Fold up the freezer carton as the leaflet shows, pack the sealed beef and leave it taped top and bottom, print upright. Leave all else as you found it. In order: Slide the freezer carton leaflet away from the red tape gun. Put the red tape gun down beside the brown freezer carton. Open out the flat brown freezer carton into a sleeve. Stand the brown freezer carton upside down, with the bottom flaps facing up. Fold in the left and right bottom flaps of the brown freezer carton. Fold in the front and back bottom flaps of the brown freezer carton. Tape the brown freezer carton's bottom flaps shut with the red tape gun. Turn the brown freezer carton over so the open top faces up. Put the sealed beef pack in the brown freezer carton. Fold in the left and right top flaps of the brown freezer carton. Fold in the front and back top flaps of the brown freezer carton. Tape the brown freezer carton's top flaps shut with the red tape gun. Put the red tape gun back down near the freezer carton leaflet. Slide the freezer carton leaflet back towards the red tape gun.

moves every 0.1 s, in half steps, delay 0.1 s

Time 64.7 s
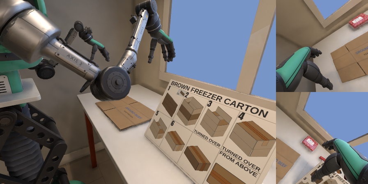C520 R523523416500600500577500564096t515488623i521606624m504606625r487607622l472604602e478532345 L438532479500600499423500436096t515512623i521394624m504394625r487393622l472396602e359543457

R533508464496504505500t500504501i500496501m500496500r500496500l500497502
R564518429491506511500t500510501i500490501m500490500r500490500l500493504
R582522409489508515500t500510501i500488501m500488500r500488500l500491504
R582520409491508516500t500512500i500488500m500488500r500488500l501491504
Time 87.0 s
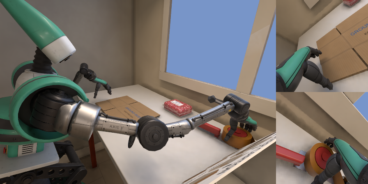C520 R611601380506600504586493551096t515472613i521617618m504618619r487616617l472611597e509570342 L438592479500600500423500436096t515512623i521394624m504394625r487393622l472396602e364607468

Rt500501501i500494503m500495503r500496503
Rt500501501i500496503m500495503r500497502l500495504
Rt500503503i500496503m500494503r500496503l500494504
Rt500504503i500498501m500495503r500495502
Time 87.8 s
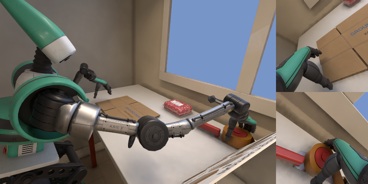C520 R611601380506600504586493551096t515481619i521611622m504606625r488603621l472601604e509570342 L438592479500600500423500436096t515512623i521394624m504394625r487393622l472396602e364607468

R498498499m500501500r500494500l500497501
Rt500505501i500496501m500497500r500501500l500502499
Rt500518504i500489504m500491501
Rt500531504i500482505m500486501r500500501
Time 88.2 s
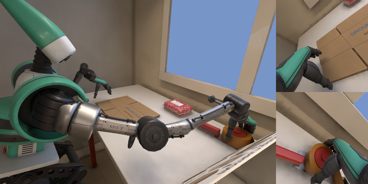C520 R611601380506600504586493551096t515485621i521609622m504605625r487601621l473598606e509570342 L438592479500600500423500436096t515512623i521394624m504394625r487393622l472396602e364607468

Rt500534504i499482504m500485501r500497501
Rt500534504i499482504m501484501r500494501
Rr500495501
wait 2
R498480499
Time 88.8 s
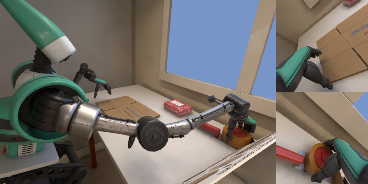C520 R611601380506600504586493551096t515488622i521606623m503605625r487601622l472601604e509570342 L438592479500600500423500436096t515512623i521394624m504394625r487393622l472396602e364607468

R489460500500496500500
R468444508501484498500
R440442518500472500500t499532502i499481504m501481500
R425458525500464500500
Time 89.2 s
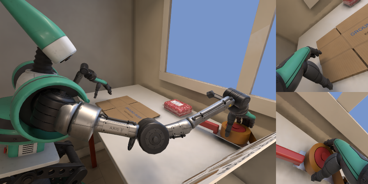C520 R604592382506600504580493559096t516490623i521608623m503607625r487602622l472601604e508573339 L438592479500600500423499436096t515512623i521394624m504394625r487393622l472396602e364607468

R421474528500462500500
R420486529499462502500t497529502i499478505m502478501r501493501
R420486529499462502500
R420486529501462503500t495528502
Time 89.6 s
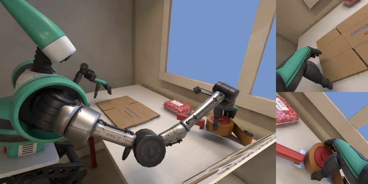C520 R588589388505600505562493578096t517491623i521608622m503607625r487602622l472601604e505580335 L438592479500600500423499436096t515512623i521394624m504394625r487393622l472396602e364607468

R426486527501464503500
R452490517501476503500
R480494507
hold
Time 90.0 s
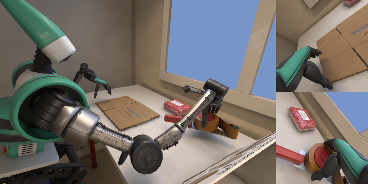C520 R578587392504600506547493588096t516490623i522608623m503607625r487603622l472601604e504583334 L438592479500600500423499436096t515512623i521394624m504394625r487393622l472396602e364607468

hold
Rt496529502r501492501
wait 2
R498494499
Rt495528502m502478501
hold
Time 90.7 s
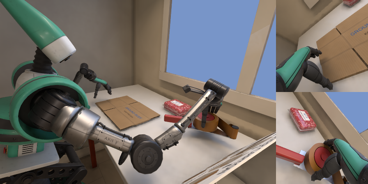C520 R578587392503600506547493588096t516489623i522608623m503607625r487603621l472601604e504583334 L438592479500600500423499436096t515512623i521394624m504394625r487393622l472396602e364607468

hold
L498498499
R498490499 L498490499e500492500
R498476499501500498500e498476495 L498480499e496478498
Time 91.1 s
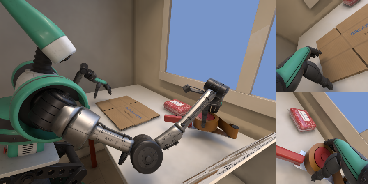C520 R578587392503600506547493588096t515489623i522608623m503607625r487603621l472601604e504583334 L438591479500600500423499436096t515512623i521394624m504394625r487393622l472396602e364607468

R498462499t496527502i497479505r502491502e494460493 L498468499501500498500e491464496
R496452498e493448497 L496458498e488454493
R496446498e492440499 L496448498e492446494
R498438499e494434500 L498442499e496442498
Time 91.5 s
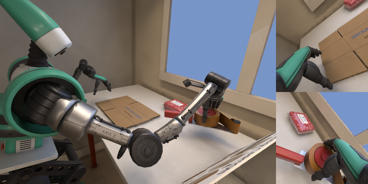C520 R578578392504600507547492588096t515489623i521608623m503607625r488603622l472601604e503573333 L438583478501600500423500436096t515512623i521394624m504394625r487393622l472396602e363598468

R498446499e493438501 L498450499e493446495
R497452501e491444501 L500456500e490448492
R498456499e489444500 L500458500e487450490
R498454499t496526502m503477501r501492502e491442501 L498456499e489448491
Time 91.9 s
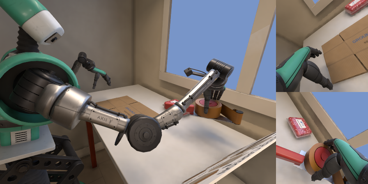C520 R578568392504600507547492588096t515489623i521608623m503607625r488603622l472601604e501560333 L438573479500600500423500436096t515512623i521394624m504394625r487393622l472396602e362587467

R498452499e491442501 L498456499e489450491
R500452500e493442501 L498456499e490450494
R500454500e493446501 L500458500e490452494
R497456501e493446501 L500458500e492452492
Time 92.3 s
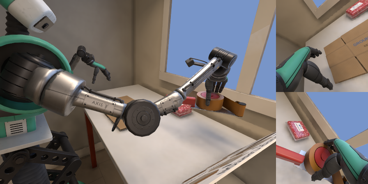C520 R578558392504600507547492588096t515489623i521608623m504607625r487603622l472601604e499548334 L438564478500600500423500436096t515512623i521394624m504394625r487393622l472396602e360576465

R497456501e493446501 L498456499e492452492
R500452500e493444501 L498456499e494452493
R501458498e493448501 L498460499e492454494
R498458499e493450501 L500462500e492454494
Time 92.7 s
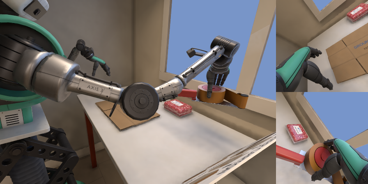C520 R578550392504600507547492588096t515489623i521608623m504607625r487603622l472601604e498537334 L438555478500600500423500436096t515512623i521394624m504394625r487393622l472396602e359566464

R498458499e492448503 L500458500e493454495
R500454500e494446504 L498458499e496454494
R500454500e494446504 L498458499e496454494
R497456501t497525502i497477505e494446504 L499460502e495454496
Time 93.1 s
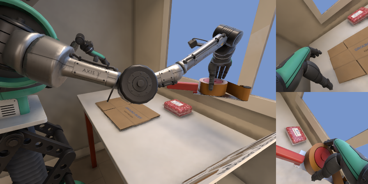C520 R578542392504600507547493588096t515489623i521608623m504607625r487603622l472601604e497526335 L438547478500600500423500436096t515512623i521394624m504394625r487393622l472396602e358557463

R497458501e495448502 L499462502500500500500e493454495
R498468499e495452502 L498470499e490456494
R500478500e495462502 L498478499e490468494
Re497482503 Le495482496
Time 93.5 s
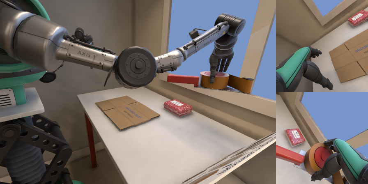C520 R578535392504600507547492588096t515489623i521608623m504607625r487603622l472601604e495517335 L438540479500600500423500436096t515512623i521394624m504394625r487393622l472396602e356548462

hold
L500500500
L500496500500500500500
hold
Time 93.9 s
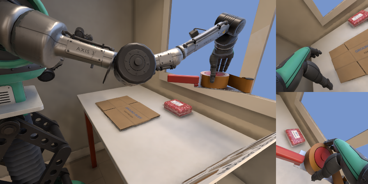C520 R578536392504600506547493588096t515489623i521608623m504607625r487603622l472601604e495517335 L438540479500600500423500436096t515512623i521394624m504394625r487393622l472396602e355548462

R496494498
R475520503499488502500
R449554507499472502500
R435578510499462502500
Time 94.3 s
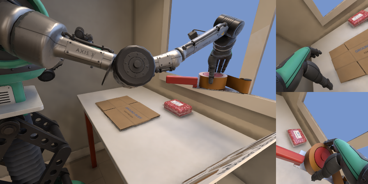C520 R573541393503600506539493592096t515489623i521608623m504607625r487603622l472601604e494521334 L438540479500600500423500436096t515512623i521394624m504394625r487393622l472396602e356548462

R433582509500460500500
R433582509500460500500
R433582509500460500500
R433582511499460502500t498525502m502476501
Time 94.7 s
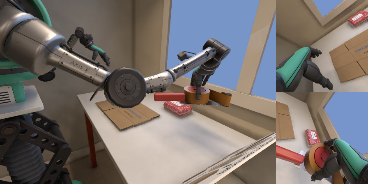C520 R560559395501600507512493599096t515489623i521608623m504607625r487603622l472601604e488533330 L438540479500600500423500436096t515512623i521394624m504394625r487393622l472396602e356548462

R433582511499460502500
R434582511499462502500
R438584509499464502500
R452584506499472502500
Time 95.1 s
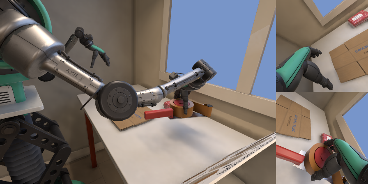C520 R547577397499600506484494599096t516489623i521608623m504607625r487603622l472601604e483540330 L438540479500600500423500436096t515512623i521394624m504394625r487393622l472396602e356548462

R470582505502482501500
R487574501
R496568500500498500500
R498550499
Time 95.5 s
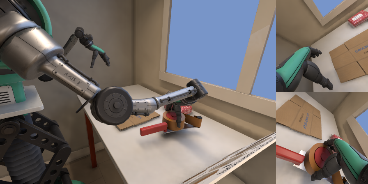C520 R543594398498600507476493597096t516489623i521608623m504607625r487603622l472601604e480542332 L438540479500600500423500436096t515512623i521394624m504394625r487393622l472396602e356548462

R500532500
R501516498
hold
hold
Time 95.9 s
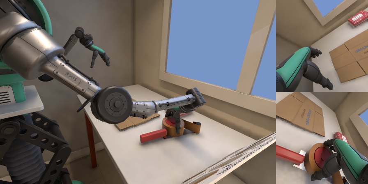C520 R543599398498600506476493597096t516489623i521608623m504607625r487603622l472601604e480542333 L438540479500600500423500436096t515512623i521394624m504394625r487393622l472396602e356548462

Rt496526502i497478504r502493501
hold
R498500499
R499506502
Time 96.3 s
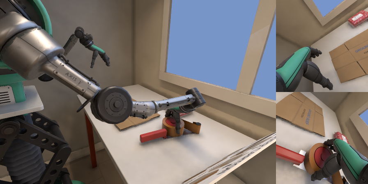C520 R543599398498600506476493597096t516489623i521607623m504607625r488603622l472601604e480542333 L438540479500600500423500436096t515512623i521394624m504394625r487393622l472396602e356548462

hold
hold
R498502499
hold
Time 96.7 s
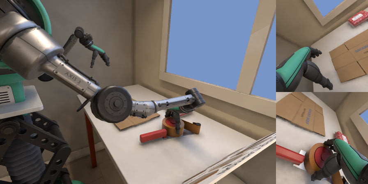C520 R543600398498600506477494597096t516489623i521607623m504607625r488603622l472601604e480542333 L438540479500600500423500436096t515512623i521394624m504394625r487393622l472396602e356548462

hold
R500496500500500500500
hold
hold
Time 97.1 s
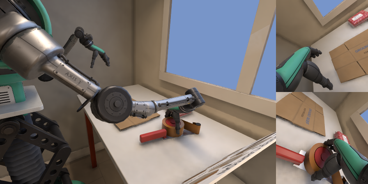C520 R543600398498600505477495597096t516489623i521607623m504607625r488603622l472601604e480542333 L438540479500600500423500436096t515512623i521394624m504394625r487393622l472396602e356548462

hold
Rt495525502i497481504m502481501
R500500500t498512502i499491502m502489501r501497501
Rt500499500i500500501m500499500r500501500
Ri500501500m500501500l500501500
Rt500499500i500500499m500501499r500501500l500502499
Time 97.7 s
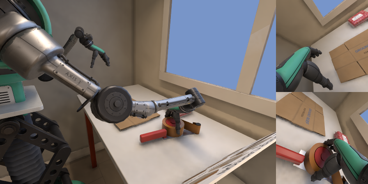C520 R543600398499600505477494597096t516486622i521611622m504608625r488604622l472601604e480542333 L438540479500600500423500436096t515512623i521394624m504394625r487393622l472396602e356548462

Rt500500501i500502498m500502498r500502499 L500500500
Rt500499500m500503498r500504499l500504498
Rt500492496i499510494m500508495r500510495l500509494
Rt499486491i499514490m500511492r500511494l500513491
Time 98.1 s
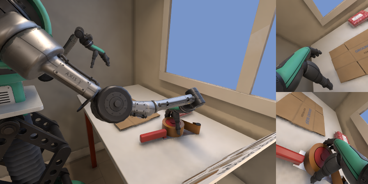C520 R543600398499600506477494597096t516483621i521614619m504613622r488609621l472605602e480542333 L438540478500600500423500436096t515512623i521394624m504394625r487393622l472396602e356548462

Rt502484489i500513490m500510492r500512492
Rt499492494i500507494r500510493
Rt499499498i500501499l499504496
Rt498502501i500498502l499504496
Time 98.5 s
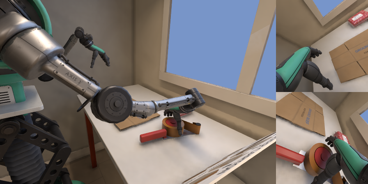C520 R543600398498600506477494597096t516469612i521626610m504622614r488622612l473614595e480542333 L438540479500600500423500436096t515512623i521394624m504394625r487393622l472396602e356548462

Ri500497503
hold
Ri500498502
Ri500499501
hold
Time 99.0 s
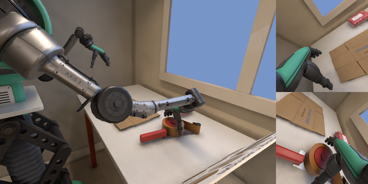C520 R543600398498600506477494597096t515471613i521622614m504623614r488623611l472616594e480542333 L438540479500600500423500436096t515512623i521394624m504394625r487393622l472396602e356548462

Rl499503497
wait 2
Rl499503497
hold
Rl499503497
R501500498502500501500l499503497
Rl499503497
Rl499503497
hold
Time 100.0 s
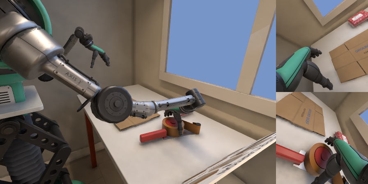C520 R543600398498600507477493597096t515471613i521622614m504623614r488623611l472617592e480542333 L438540479500600500423500436096t515512623i521394624m504394625r487393622l472396602e356548462

hold
L491514516489506506500
L477536540470518515500e472476525
R499468502 L465554557456526523500e455452546
R499418502 L462556564453526524500e456436553
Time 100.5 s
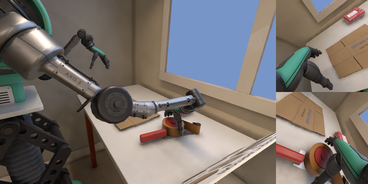C520 R543598398498600507477493597096t515471613i521622614m504623614r488623611l472617592e480542333 L434546484489598483418481447096t515512623i521394624m504394625r487393622l472396602e351543466

R482392501491510505500 L463558562453526524500e474438546
R452404500480526516500 L463558562453526524500e502452536
R423432498470540524500 L462560560453526524500e523456533
R409450499466550529500 L464560559453526524500e541456530
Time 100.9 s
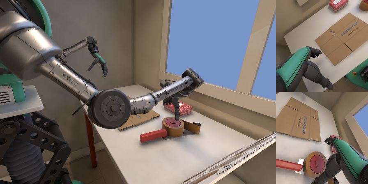C520 R534579397490599496492503600096t515471613i521622614m504623614r488623611l472617592e479545327 L425558496466583456416452475096t515512623i521394624m504394625r487393622l472396602e351532475

R403460498463554530500 L472544545466518518500e541466522
R403462498461554531500 L486522522
R401464498461554531500
R401464498463554532500e499500497
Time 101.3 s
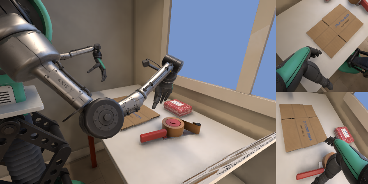C520 R513571396465591479527531591096t515471613i521622614m504623614r488623611l472617592e474548325 L421564501456572447419443490096t515512623i521394624m504394625r487393622l472396602e356528477

R402466496463554532500e513486484
R405466495461554531500e522478479 L500500500500500500500
R427476498470542524500e519484486
R463488500484520513500e510492496
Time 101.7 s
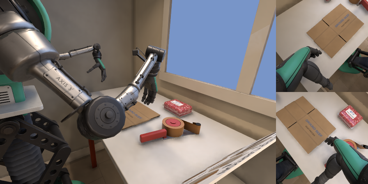C520 R494564396440576476547558567096t515471613i521622614m504623614r488623611l472617592e477546321 L421564501456572447419443489096t515512623i521394624m504394625r487393622l472396602e356528477

hold
R500498500499500502500
hold
Lt507496501i500497499m500499500
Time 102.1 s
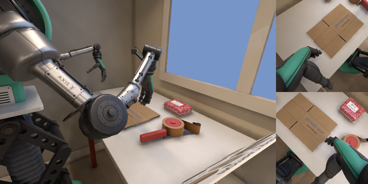C520 R493563396438575476547560565096t515471613i521622614m504623614r488623611l472617592e478545321 L421564501456573447419443489096t515512623i521394624m504394625r487393622l472396602e356528477

Lt537473501i501491496m500491499r500496499
Lt558443487i503475486m500478495r498487495l497496497
Lt550418467i505470479m500461483r496472485l494491493
Lt510413453i505473478m500465479r496470480l490484486
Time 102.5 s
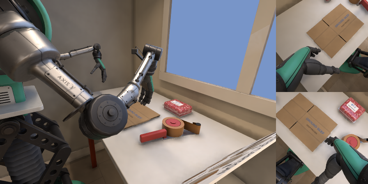C520 R493563396438575476547560565096t515471613i521622614m504623614r488623611l472617592e478545321 L421564501456572447419443489073t575459611i524373613m504369620r486378616l470393601e356528477

Lt485439464i503484485r497479484l491484485
Lm500491491r498490490l494489489
Lt487490496r499495495l497495494
Lt492495499l498497496
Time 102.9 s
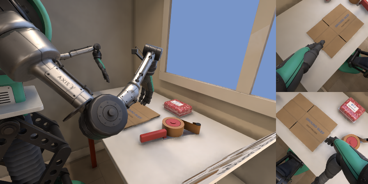C520 R493563396438575476547560565096t515471613i521622614m504623614r488623611l472617592e478545321 L421564501456572447419443489032t561399576i527357598m504347602r482356599l461379588e356528477

Rt507504503i501501499m500501500 Lt495497499i500499498l499497497
Rt536527507i502507495m500504500r499502499
Rt560558498i504515490m501517497r498508497l497502498
Rt557585478i504513491m501524492r497513494l493504496 Li500500499
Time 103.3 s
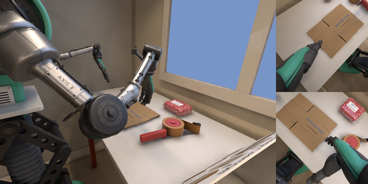C520 R493563396438575476547560565096t551496620i523630609m504630614r487626610l471618592e478545321 L421564501456572447419443489029t556396575i527359600m504346602r482355597l460376584e356528477

Rt522595460i504511490m501521491r496518488l491503496 Li500500499l500501501
Rt485578461i502507492l492504495 Lt501500500l500501501
Rt473546477i501506494m500504497 Li500499499
Rt478520491m500503497r499502498l497503496 Lt501500500i500496495
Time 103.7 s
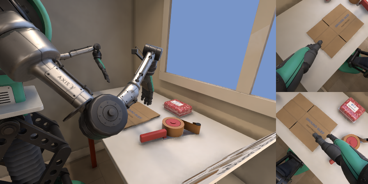C520 R493563396438575476547560565034t567597576i527643597m505651605r483644598l462621588e478545321 L421564501456572447419443489028t557397575i526361602m504346602r482355597l460377585e356528477

Rl498503496
R498526499t495503500e503494484 L502528496
R498566499t497501501e507486464 L503572493
R498592499e501490461 L504600491t498499500
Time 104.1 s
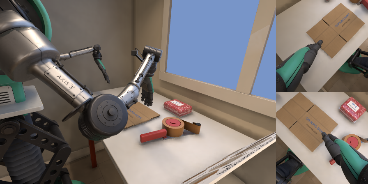C520 R492569396438575475547560565030t556604574i527644597m505653602r482645598l460622586e478544318 L422570501456572447419443489029t558397574i526360601m504346602r482355597l460377585e356530476

R498594499501500503500e490504476 L506600492i501497496
R497584501 L505584493
R497570503 L502566494t501500500
R497556503 L502556496
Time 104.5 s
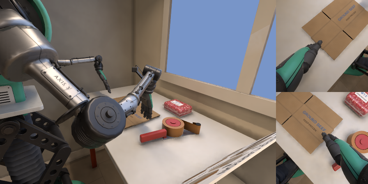C520 R492587396437573475546561565030t556604575i527644597m505653602r482645598l460623586e476546315 L423588499456572447419443490028t556396574i527360601m504346602r482355597l460377585e358535473

R497544501 L502550496i500497496
R497536501 L506538492t499500500
R497530501 L511522483
R499520502 L511508483t499500500
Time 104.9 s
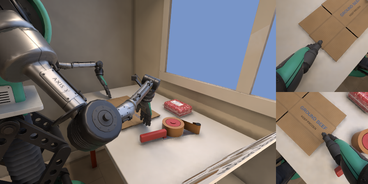C520 R491595396437574476546561565030t556604575i527644597m505653602r482645598l460623586e474547316 L424596498456573447419443489028t556396574i526360601m504346602r482355597l460377585e360537471

hold
hold
L501502498m501501501r500501501
Rm499500500
R499500502
